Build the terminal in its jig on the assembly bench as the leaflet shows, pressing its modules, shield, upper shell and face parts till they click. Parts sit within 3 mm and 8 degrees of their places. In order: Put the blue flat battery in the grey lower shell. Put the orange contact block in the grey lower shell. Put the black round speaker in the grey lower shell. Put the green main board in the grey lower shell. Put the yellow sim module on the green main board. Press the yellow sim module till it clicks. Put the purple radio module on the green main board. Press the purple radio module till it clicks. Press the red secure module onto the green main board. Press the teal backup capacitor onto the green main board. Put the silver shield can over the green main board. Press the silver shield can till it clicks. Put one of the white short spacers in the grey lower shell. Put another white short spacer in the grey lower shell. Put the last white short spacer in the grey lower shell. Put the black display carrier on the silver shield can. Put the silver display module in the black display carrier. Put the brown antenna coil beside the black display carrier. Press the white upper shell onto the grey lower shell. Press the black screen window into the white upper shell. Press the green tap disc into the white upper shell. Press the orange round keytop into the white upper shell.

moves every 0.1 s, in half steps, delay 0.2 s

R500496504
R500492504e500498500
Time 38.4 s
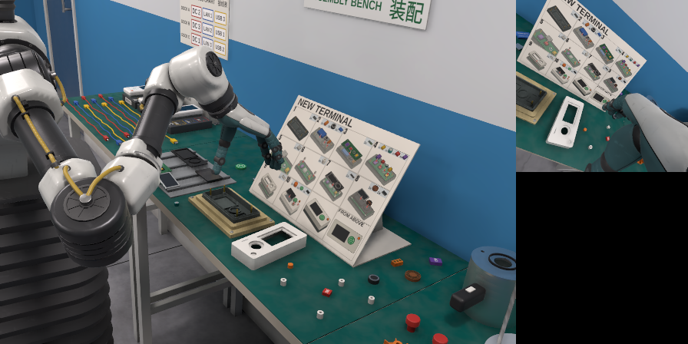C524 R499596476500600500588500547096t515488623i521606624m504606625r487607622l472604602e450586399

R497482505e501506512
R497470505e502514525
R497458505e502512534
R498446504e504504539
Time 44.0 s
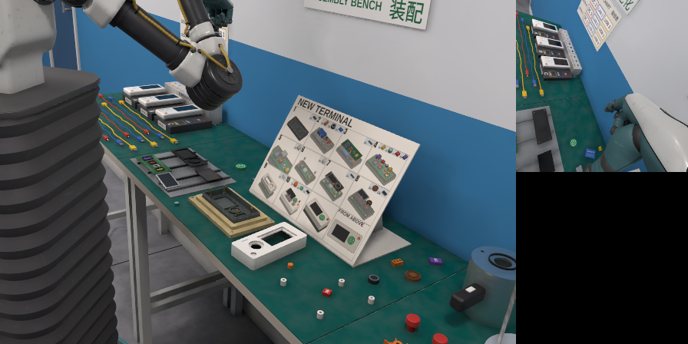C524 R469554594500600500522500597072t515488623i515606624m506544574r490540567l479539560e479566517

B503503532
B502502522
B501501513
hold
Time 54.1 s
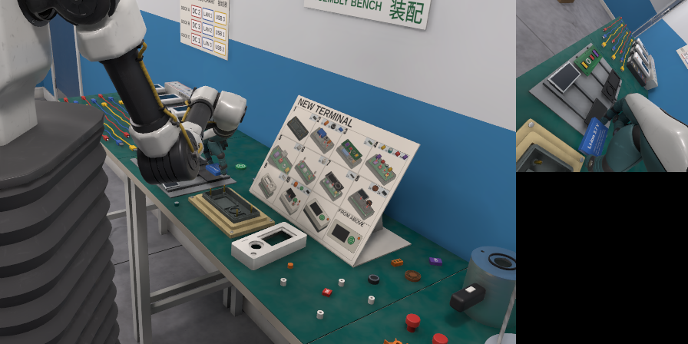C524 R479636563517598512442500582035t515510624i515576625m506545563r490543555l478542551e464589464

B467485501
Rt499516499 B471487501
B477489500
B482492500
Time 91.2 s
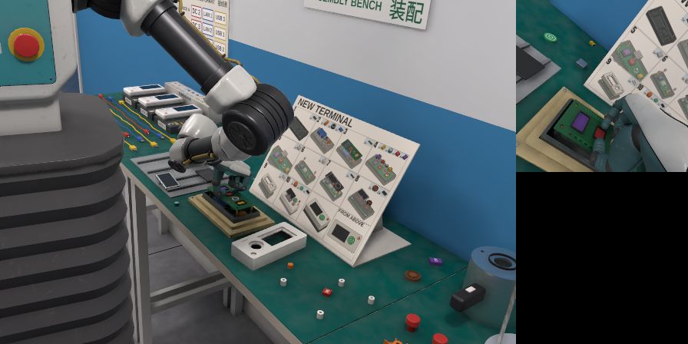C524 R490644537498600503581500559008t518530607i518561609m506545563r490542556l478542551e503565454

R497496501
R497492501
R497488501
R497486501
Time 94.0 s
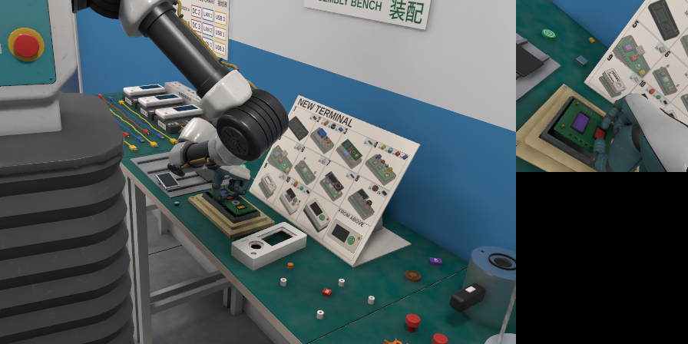C524 R490647537498600503582500557008t518530607i518562609m506545563r490543556l478542551e501567453

R497508501
R497504501
R497500501
hold
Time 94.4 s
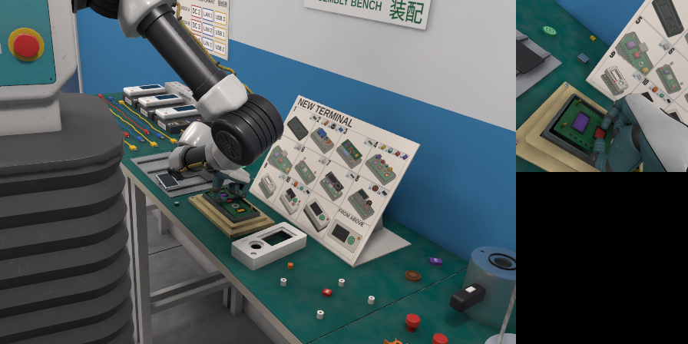C524 R490649537498600503582500557008t518530607i518562609m506545563r490543556l478542551e499569452

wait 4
R498498499
hold
hold
Rt499505497
R497496501t499503498i501496498
Rt500499500i500501500
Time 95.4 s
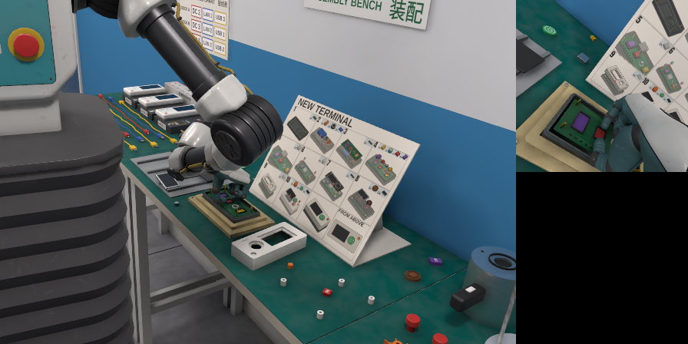C524 R490649536498600503582500557008t518530607i518562609m506545563r490543556l478542551e499569452

R497494501t500497501i500502500
R497492501t500495500i499504500
R497478501t500498500i499505500m500499503r500499502l500499501
R497464501m500499506r500500504l501497503
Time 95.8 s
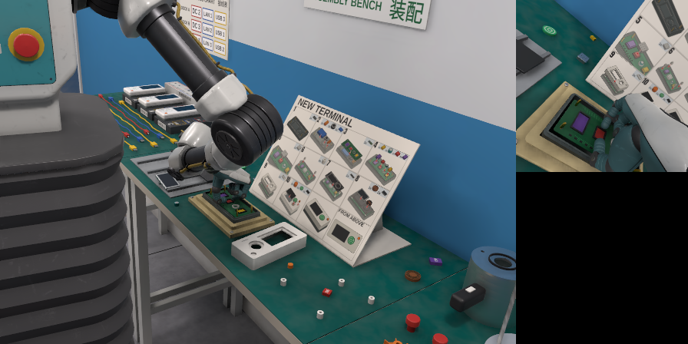C524 R490649536498600503582500557009t518529607i518562609m506545563r490543556l478542551e499569452

R497456501t500501499i500501499r500499504l500498504
R497458501m500500506l501499506
R497474501m500500506r500497504l500499505
R497488501r500498504
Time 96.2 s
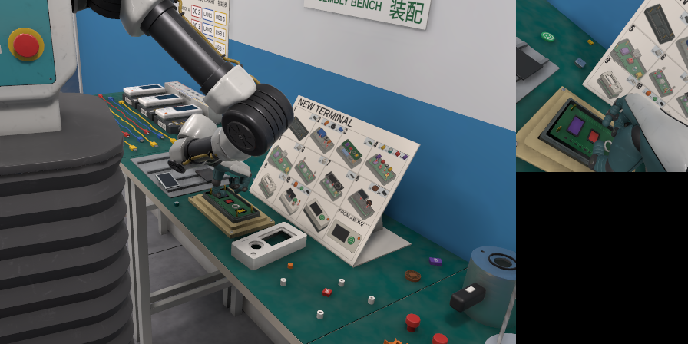C524 R490643536498600503582500557013t518527607i517567608m506544568r490543560l478540553e504563454

Rr500499504l500500502
Rr500500502
Rr500500502l501500501
B504499505
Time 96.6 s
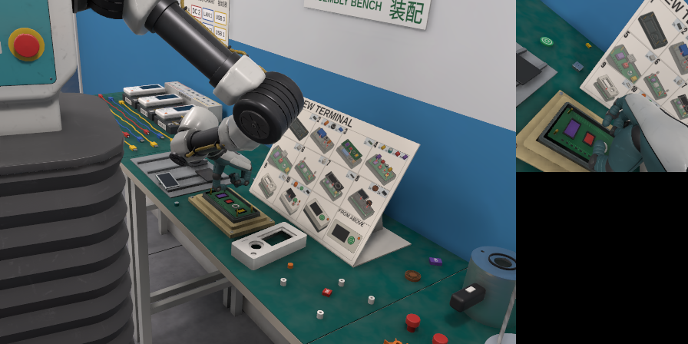C524 R490640536498600503582500557012t518527606i517566608m506543574r490540565l478539559e508560456

B513495519
B526490537
B535487549
B537487551
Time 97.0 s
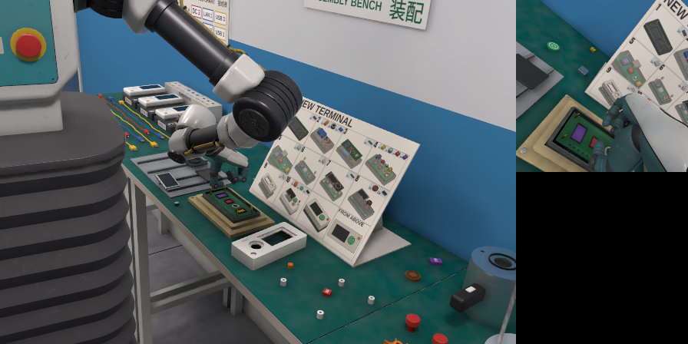C524 R487639542498600503580500560012t518527606i517566608m506543574r490540566l479539559e507560461

B531489544
B519493527
hold
hold
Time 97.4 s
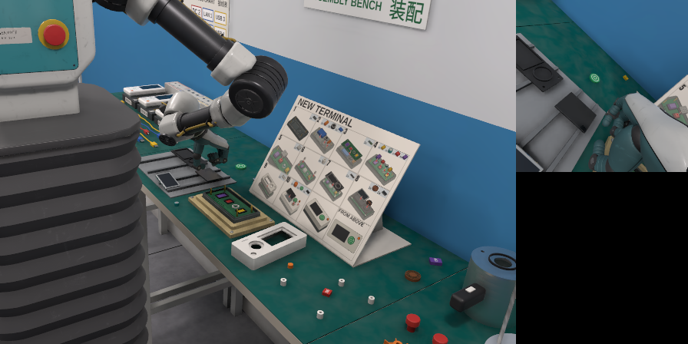C524 R472641571498600501571501571012t518527606i517566608m506543574r490540566l479539559e503561491

hold
hold
hold
hold
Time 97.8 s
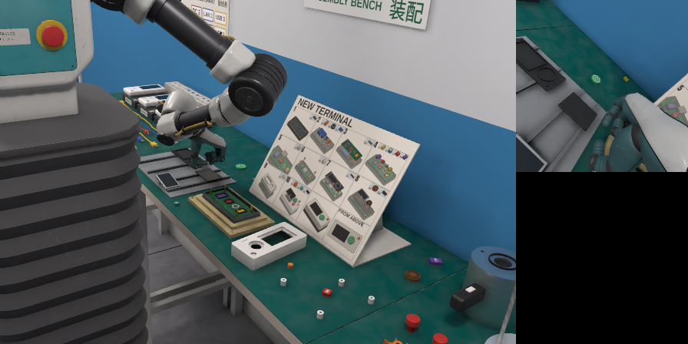C524 R471639568497600503570500571012t518527606i517566608m506543574r490540566l479539559e503560494

hold
hold
hold
hold
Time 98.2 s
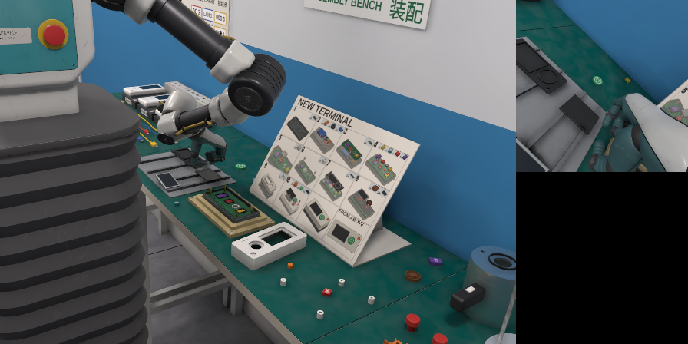C524 R471640571497600502570500571012t518527606i517566608m506543574r490540566l479539559e503560494

R518500513500504500500
R543504531498510499500
R572506549499516497500
R592508558499520497500
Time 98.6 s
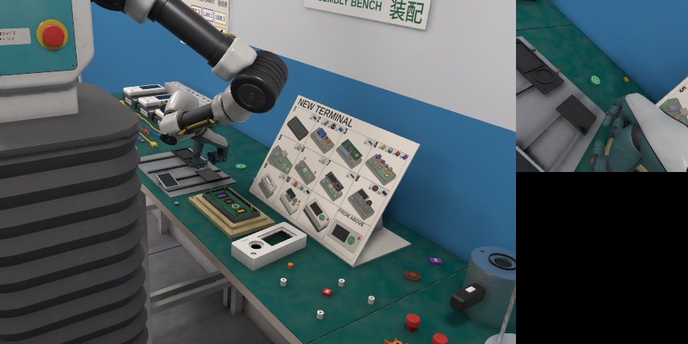C524 R474640571497600502572500570012t518527606i517566608m506543574r490540566l479539559e504559496

R604508565499522497500
R606508566498522499500
R606506566498522499500
R609506565499522497500
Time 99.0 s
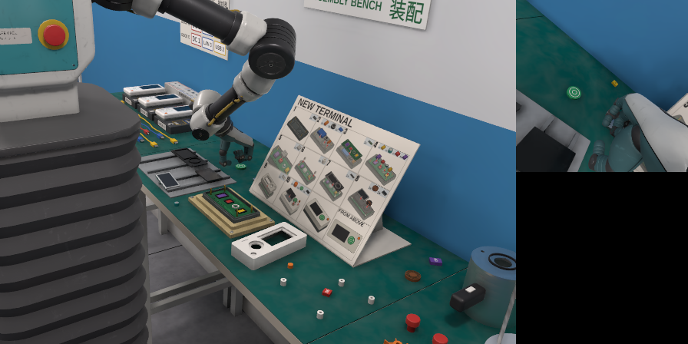C524 R493643584499600501581500559012t518527606i517566608m506543574r490540566l479539559e509545513

R608506567499524497500
R605508564499522497500t500499500i500501500
R598508560499520497500
R591508555499520497500
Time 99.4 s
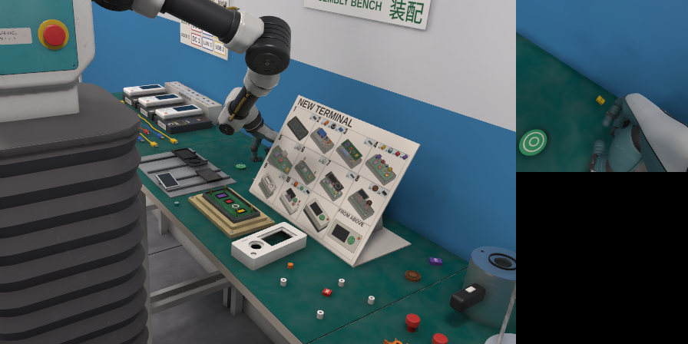C524 R516645598499600501589501545013t518527606i517566608m506543574r490540566l479539559e507545522

R565516541501516498500
R538528522501510498500
R514526508
hold
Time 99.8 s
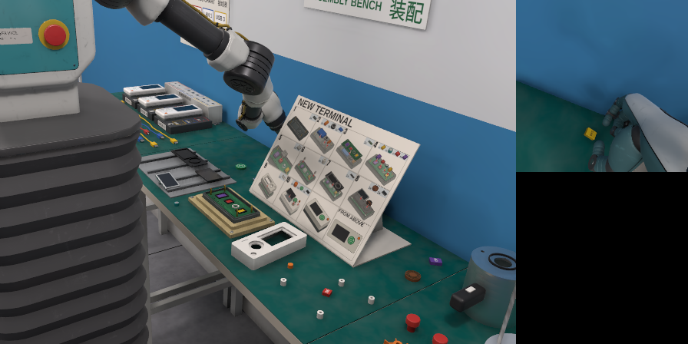C524 R534648608499600500594500533014t518527606i517567608m506544574r490540566l479539559e497559527

hold
hold
hold
R495508497497498501500
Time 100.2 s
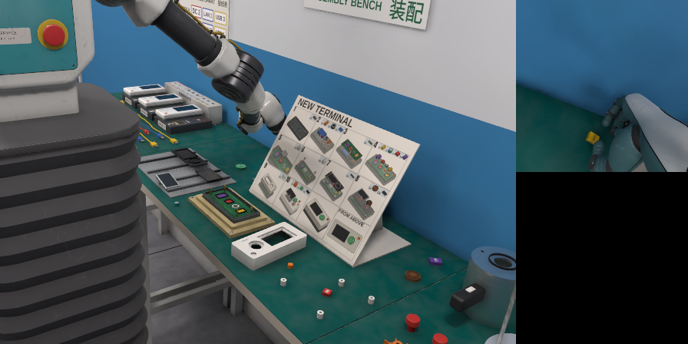C524 R535651609500600501595500532014t518526606i517567608m506544574r490540566l479539559e491565530

R492518498497494501500
R492522498
R492518498
R495508497500498500500
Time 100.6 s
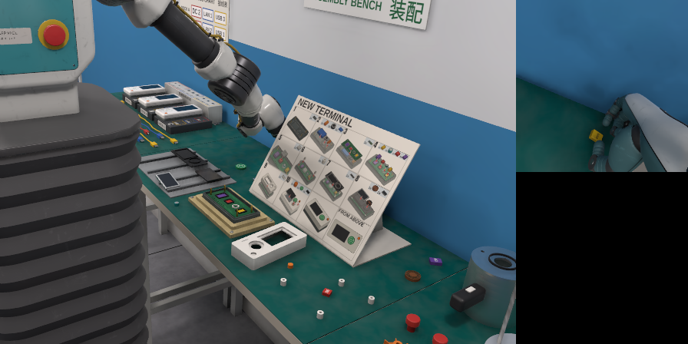C524 R534654609500600499594500535014t518526606i517567608m506544574r490540566l479539559e489567531

R495502497t500505500i501495500
hold
R496498498i500495500
Rt500502500i500495500
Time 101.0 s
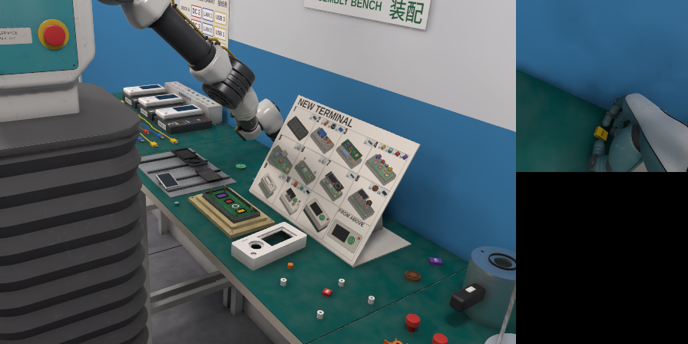C524 R534656609500600499593501536011t518529606i518565608m506544574r490540566l479539559e486569532

Ri500495500
Rt500502500i501495500
Rt500503500i501495500
Rt500500499i500499499
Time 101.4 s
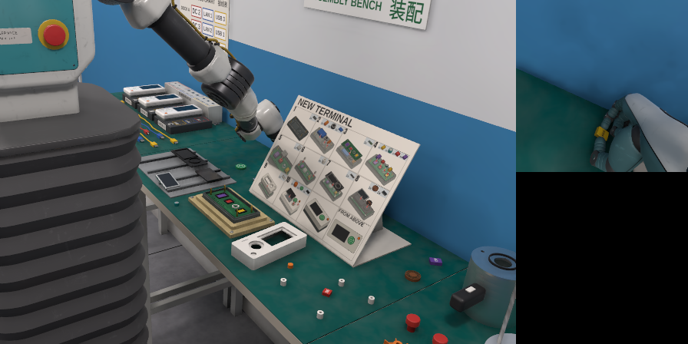C524 R534657609500600499593501536005t518532606i518559608m506544574r490540566l479539559e485569532

Rt500502498i500497498m500500499r500500498l500500499
Rt501505497i501495496m500500497r500500497l500500497
R497492497l501500497
R495492496t500506498i501493497m500500497r500500497
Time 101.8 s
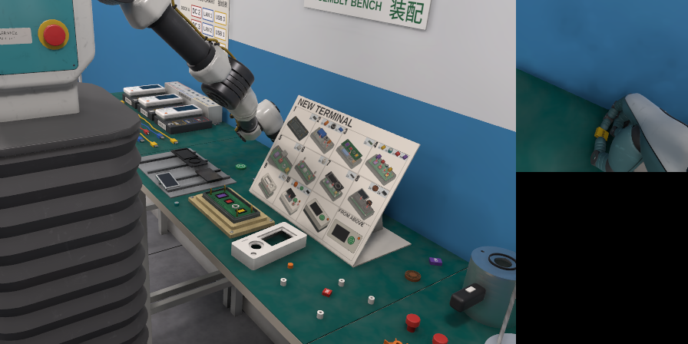C524 R534657609500600499593501536003t518533606i518558608m507544573r490540565l479539559e486569532

Rm500500497r500500497l501501497
Rm500500497
Rm500500497r500500497l500500498
Rm500500497r500500497l500500498
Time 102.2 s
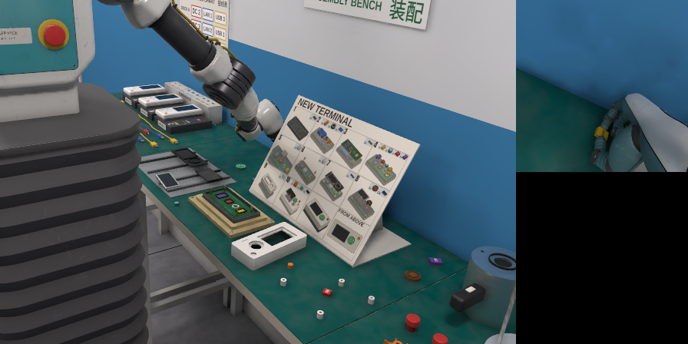C524 R534656609500600499593501536003t518533606i518558608m507544569r490540561l479539555e486569531

R498492499
R499486502m500500497r500501498l500501498
R499470502501500498500
R496452500
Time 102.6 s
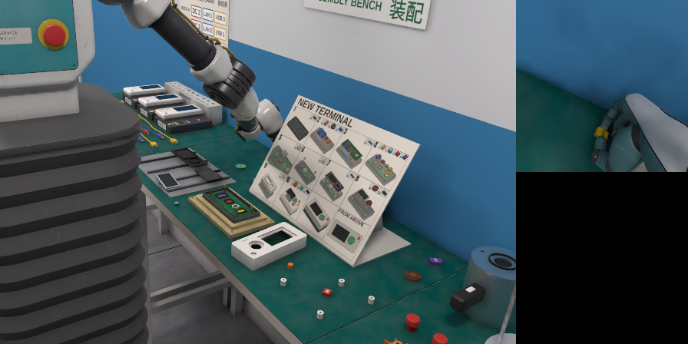C524 R534656609500600499593501536003t518533606i518558608m507544566r491540558l479540553e486569531

R469444501501488498500m500501498r499501499l500501499
R427450506500470500500
R391462507499458502500
R375470509499452502500r500502499
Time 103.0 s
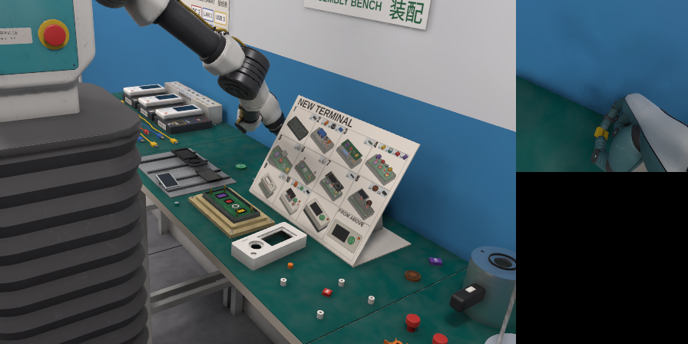C524 R530648610501600500591499541003t517533606i518558608m507544563r490541557l479541551e494562528

R370474511499450502500
R369474512499448502500
R372476511500448500500
R373476512500448500500
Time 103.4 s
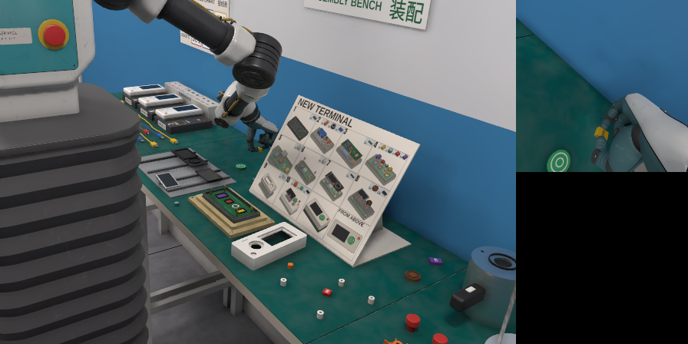C524 R505642611500600500573500569003t517533606i518558608m507545562r490543556l478541551e502554524

R373476512499448502500
R373474512499448502500
R372476511499450502500
R372476511500450500500
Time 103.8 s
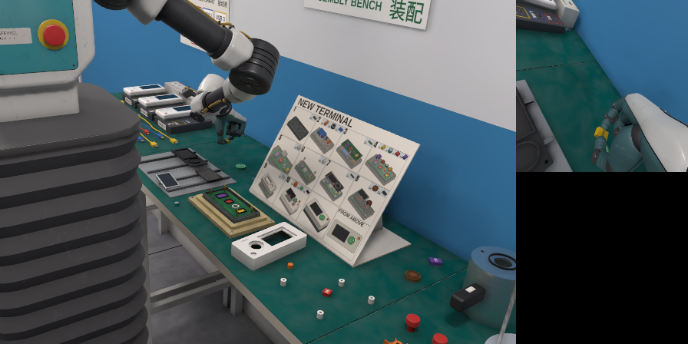C524 R479638614501600500542500591003t517533606i518558608m507545562r490543556l478541551e500557523

R373476512500448500500
R374476510500448500500
R372476511499448502500
R372476511499450502500
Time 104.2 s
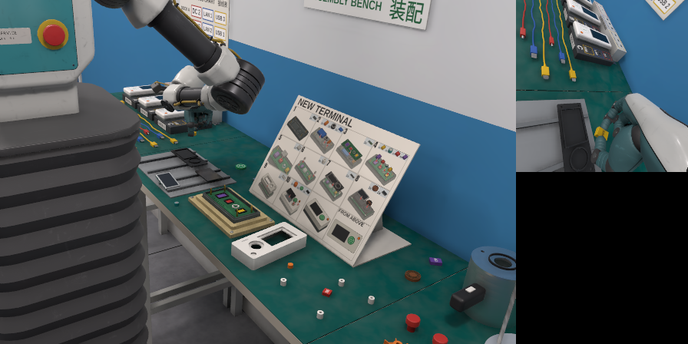C524 R454633616501600500508500600003t517533606i518558608m507545562r490543556l478541551e492568522

R372476511502448501500
R372476510502448501500
R374476510500448500500
R374476510500448500500
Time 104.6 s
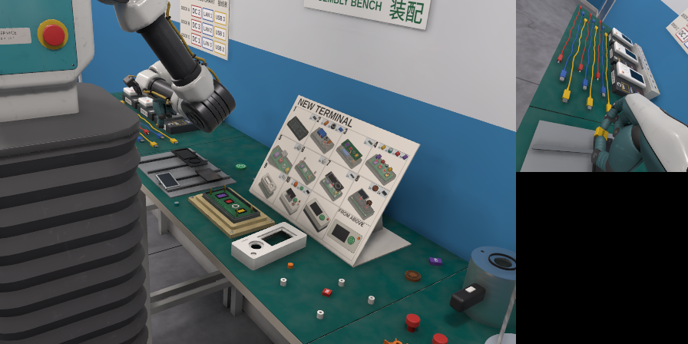C524 R427629618500600500472500596003t517533606i518558608m507545562r490543556l478541551e476581524

R374476510500448500500
R372476510500448500500
R379482510500452500500
R388492508500456500500
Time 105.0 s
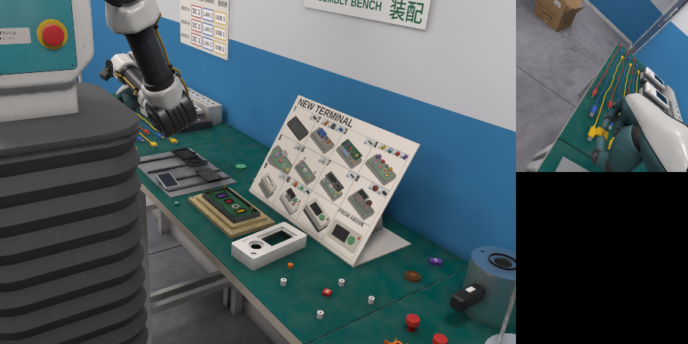C524 R402625620500600500439500579003t517533606i518558608m507545562r490543556l478541551e454588530

R416508505500466500500
R456526500500482500500
R487530499502494501500
R501516498
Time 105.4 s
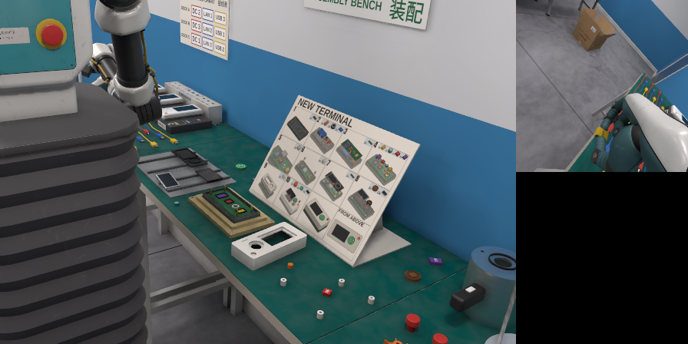C524 R381625622501600499420501559003t517533606i518558608m507545562r490543556l478541551e433587537

hold
hold
hold
hold
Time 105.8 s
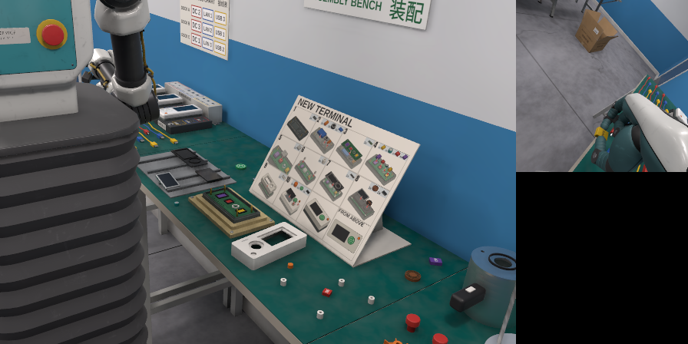C524 R381629622500600500419500558003t517533606i518558608m507545562r490543556l478541551e431587537

hold
hold
R502498496
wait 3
B498499499
B492498496
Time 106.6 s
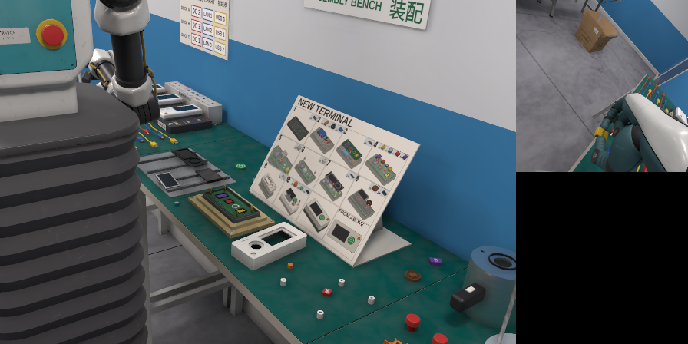C524 R381629622500600500419500559003t517533606i518558608m507545562r490543556l478541551e431587536

B483497493
B474496489
B465494484
Rt501505498i501493496 B457493480
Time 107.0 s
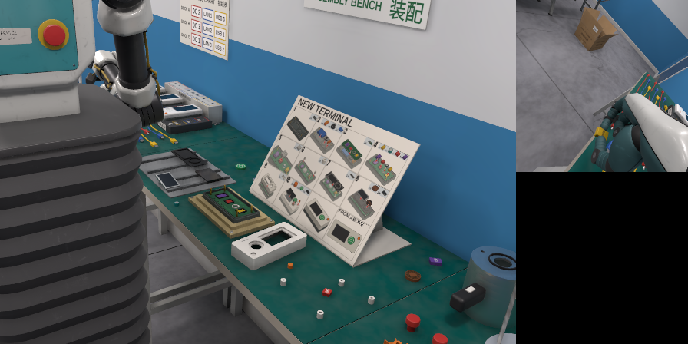C524 R386629620501600500420501560003t517533606i518558608m507545562r490543556l478541551e435587533

B451492478
B444491475
B439490473
B436489471
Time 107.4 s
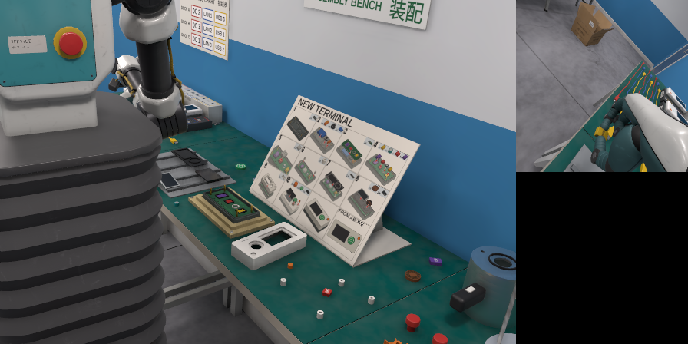C524 R409629605500600500424500564003t518533606i518558608m507545562r490543556l478541551e451588518

R499496497 B432489469
B429489468
B430489469
R497496497500500500500 B432489470
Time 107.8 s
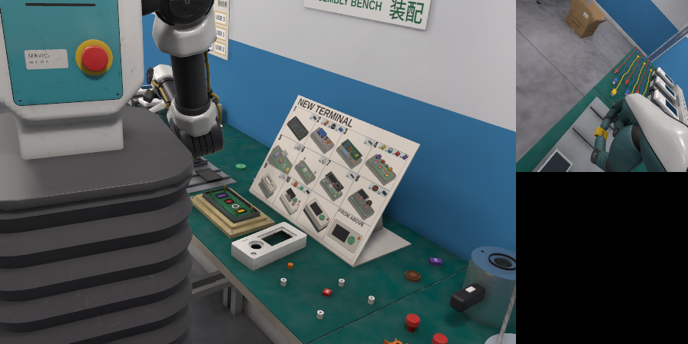C524 R440629583500600500430500571003t518533606i518558608m507545562r490543556l478541551e473587493

B433489470
R498496499 B437490471
B441490473
B447491476
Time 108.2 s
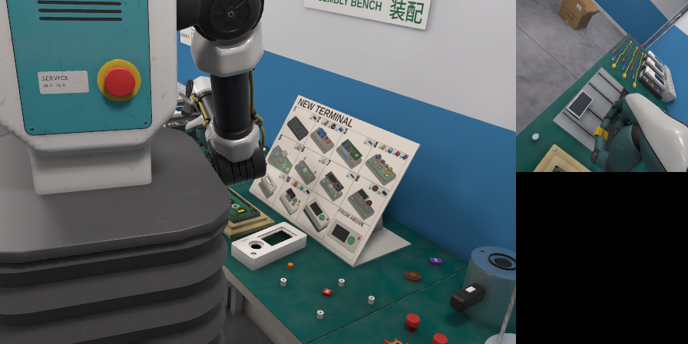C524 R470629556500600500436500577003t518533606i518558608m507545562r490543556l478541551e495587465

B453492479
B461493483
B469495486
B478496490
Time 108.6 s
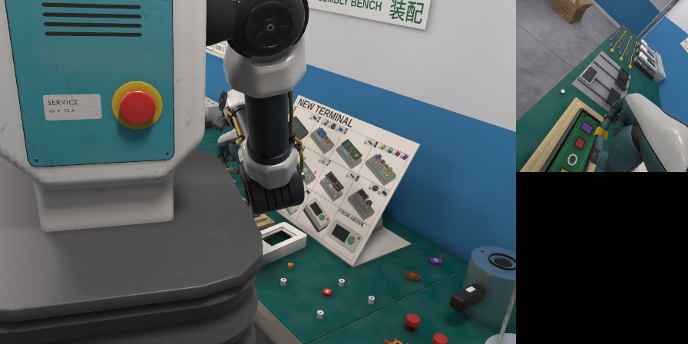C524 R491628535500600500442500581003t518533606i518558608m507545562r490543556l478541551e510587440

B487498494
hold
hold
hold
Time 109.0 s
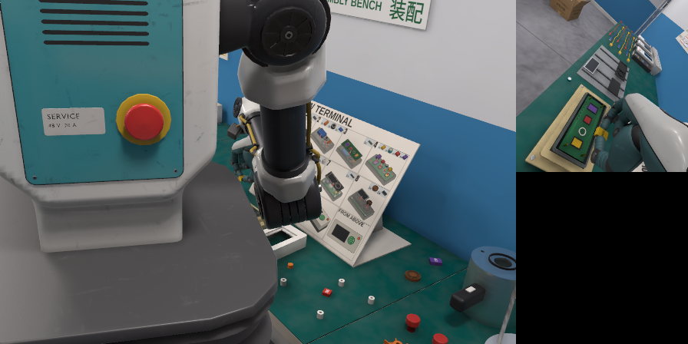C524 R499628526500600500444500583003t518533606i518558608m507545562r490543556l478541551e516587429

hold
hold
hold
hold
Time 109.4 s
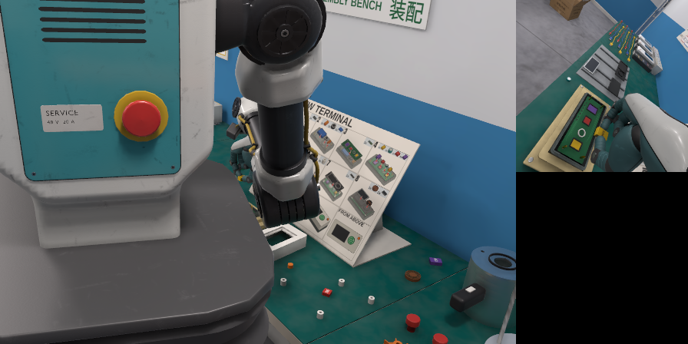C524 R498629527500600500444500583003t518533606i518558608m507545562r490543556l478541551e516587429

hold
hold
R498514495
R495530491
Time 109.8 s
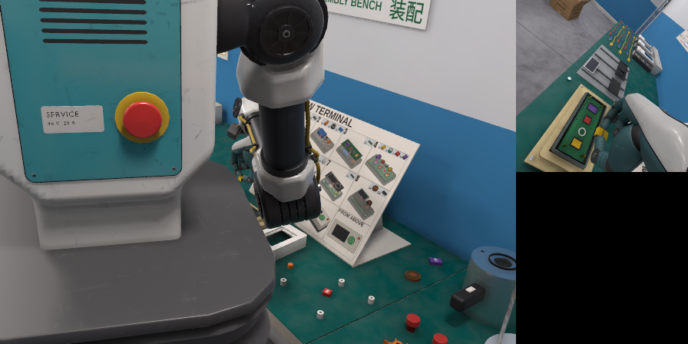C524 R498629527500600500444500583003t518533606i518558608m507545562r490543556l478541551e517587429

R496546489
R497550492
R496546494
R496534498502500501500
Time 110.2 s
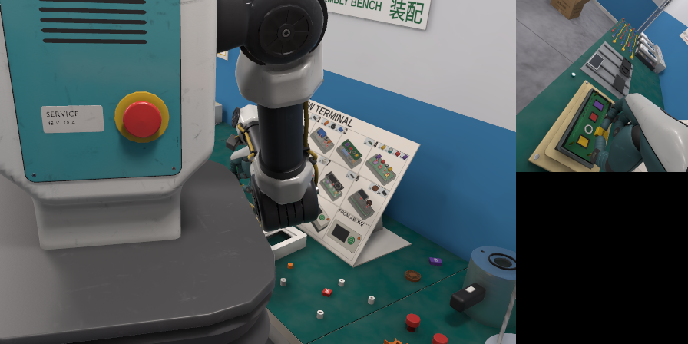C524 R498636526500600500444501583003t518533606i518558608m507545562r490543556l478541551e516588428

R498516499
hold
hold
hold
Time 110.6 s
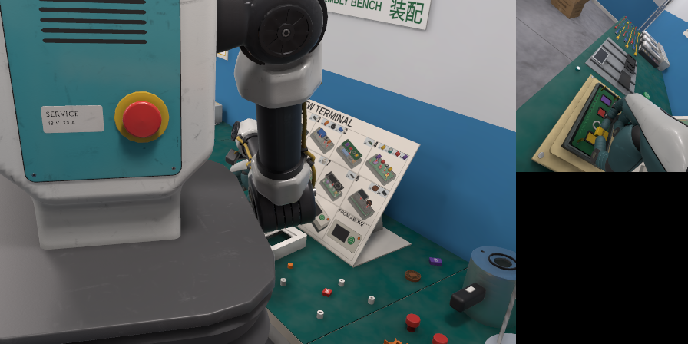C524 R498643526500600500444500583003t518533606i518558608m507545562r490543556l478541551e515588427

R500512496500498500500
R498524495
R500524496500498500500
R499512497
hold
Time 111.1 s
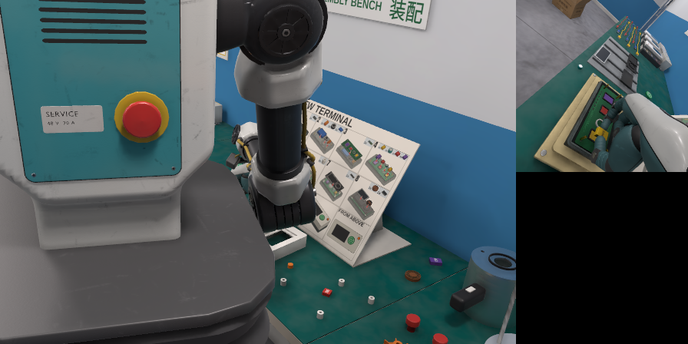C524 R498645525500600500443500582003t518533606i518558608m507545562r490543556l478541551e514588427

hold
hold
R498504499
R498512499501498498500
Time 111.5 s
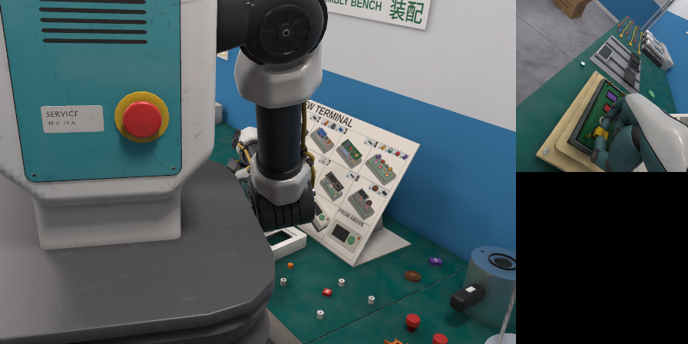C524 R498647525500600500443500582003t518533606i518558608m507545562r490543556l478541551e514588427

hold
hold
hold
R499498497t500502499i501496498
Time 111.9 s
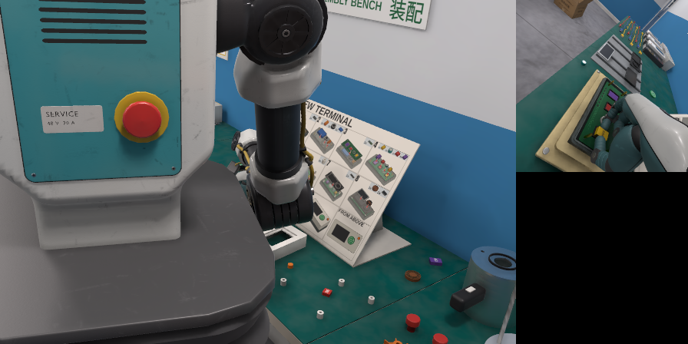C524 R498649525500600501442500581003t518533606i518558608m507545562r490543556l478541551e514588428

R499494497t500500499i500499500
R499492497t500498500i500502500
R499488497t500495501i499504500
R499484497t500495502i500504500
R499482497t500497500i500505500m500500501r500500501l500500501
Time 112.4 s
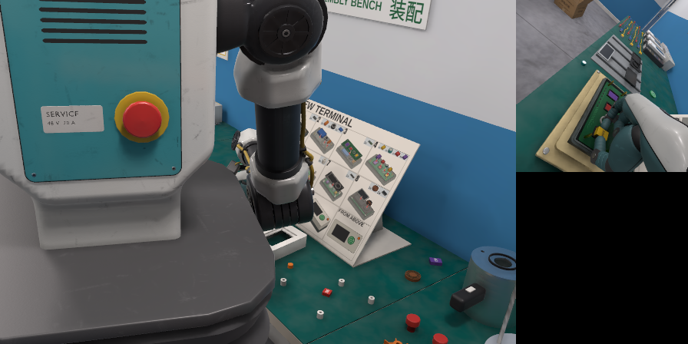C524 R498649525500600500442500581004t518532606i518559608m507545562r490543556l478541551e514588428

R499486497t500500499m500499506r500498504l500499503
Rm500500507r500499503
Rm500500506r500498506l501498505
Rt499505500i500495500m500500507r500499507l501499506
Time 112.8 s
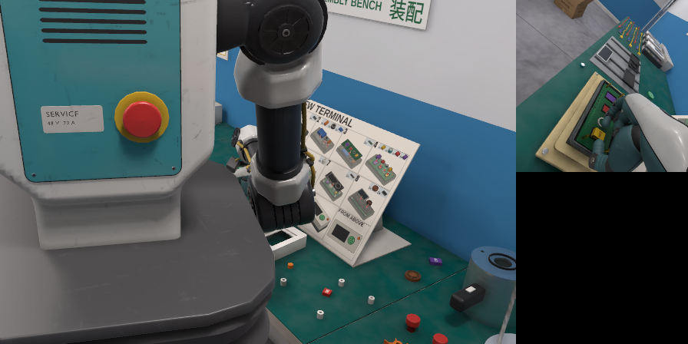C524 R498646525500600500442500581011t518528607i518564608m507544564r490542557l478541552e514588427

hold
Ri500495500l500500503
Rt500502500i500495500
Ri500495500
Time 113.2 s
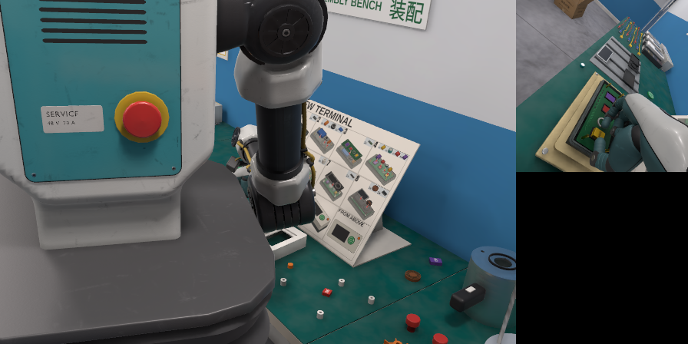C524 R498646525500600500442500581006t517532606i518561608m507544573r490540565l479539559e514588427

Rt500502500i501494500
Rt500503500i501494500
Rt500503500i501495499
Rt500503500
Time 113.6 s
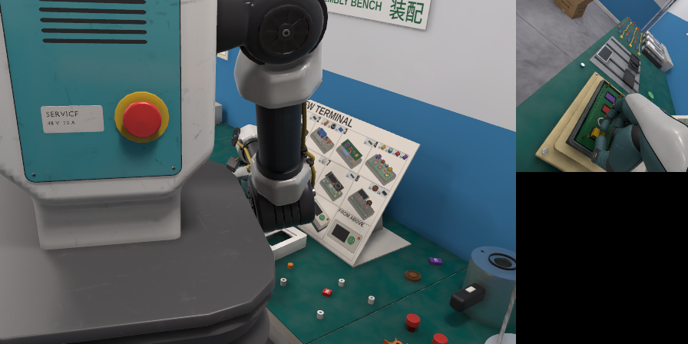C524 R498646525500600500442500581000t517534607i519556608m507544574r490540566l479539560e514588427

Rt500503500
R498498499t500504500
R499500502t500505500
R498504504t500501499
